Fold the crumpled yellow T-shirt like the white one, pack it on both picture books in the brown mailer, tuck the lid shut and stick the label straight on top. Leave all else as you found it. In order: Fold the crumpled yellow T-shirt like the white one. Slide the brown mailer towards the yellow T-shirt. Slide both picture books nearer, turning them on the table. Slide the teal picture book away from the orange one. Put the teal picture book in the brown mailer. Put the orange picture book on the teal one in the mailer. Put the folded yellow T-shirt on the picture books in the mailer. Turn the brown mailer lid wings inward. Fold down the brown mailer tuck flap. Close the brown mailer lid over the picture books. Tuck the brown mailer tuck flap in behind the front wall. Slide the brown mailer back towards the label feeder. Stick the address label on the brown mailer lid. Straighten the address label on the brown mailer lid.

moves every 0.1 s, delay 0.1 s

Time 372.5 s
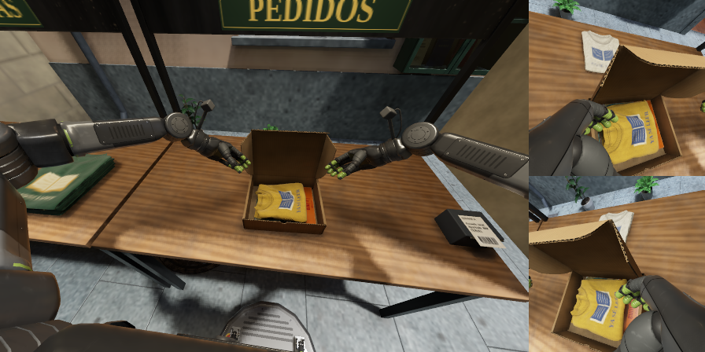C546 R554601350420552469499551586088t515495624i521599625m504599626r487599622l473597606e623552271 L480601356572553456486449415088t515504625i521401626m504402626r488401621l472402606e389544299

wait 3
R499499498
hold
R499499498
hold
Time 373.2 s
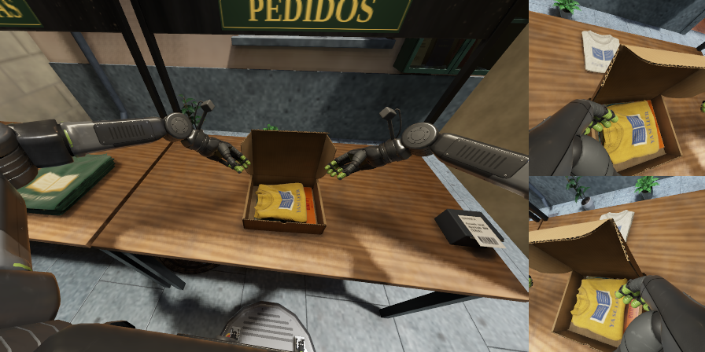C546 R554601349420552468499551586088t515495624i521599625m504599626r487599622l473597606e623552271 L480601356572553456486448415088t515504625i521401626m504402626r488401621l472402606e388544299

hold
R503499499503499500500t500506500i500493500m500495500r500495500l500495502 L496499499503501500500t500495500i500504500m500505500r500506500l500505502
R508499499506499500500t500511500i500488500m500490500r500489500l500489503 L492499500506502499500t500490500i500510500m500511500r500512500l500510503
R513498500510498500500t500512500i500487500m500489500r500488500l500488503 L487499503510503498500t500489500i500510500m500512500r500513500l500512503
R516497502513497500500t499511500i500487500m500489500r500488500l499488501 L485499505512503498500t500490500i500510500m500512500r500513500l500512501
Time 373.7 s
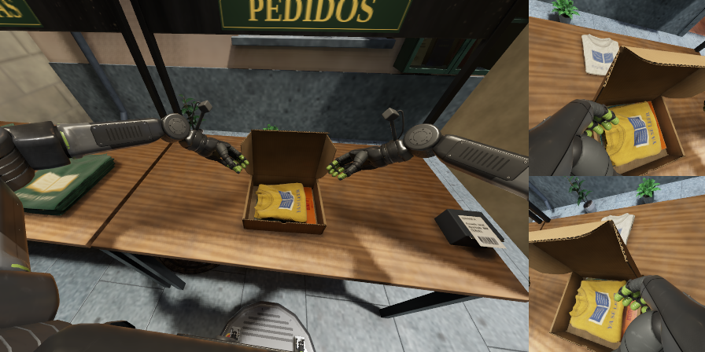C546 R556601349421553470498547588073t515503625i521590625m504592626r488591622l473588610e624552270 L478601356572555457484453413074t515498625i521408626m504409626r488409621l473411609e387545298

R516498504514496500500t500511500i500487500m500488500r500488500l499494499 L484499508514504498500t500490500i500510500m500512500r500512500l499507499
R517499507515496500500t500511500i500490500m500488500r500488500 L485499510515504497500t500490500i500510500m500512500r500511500
R515499510515496500500t500509500i500495500m500495500r500495500l499502499 L486499513515504497500t500491500i500510500m500505500r500505500l499499499
R514499512515496500500t500503500i500498500m500495500r500496500l500498500 L488499514514504497500t500498500i500505500m500504500r500503500l500502500
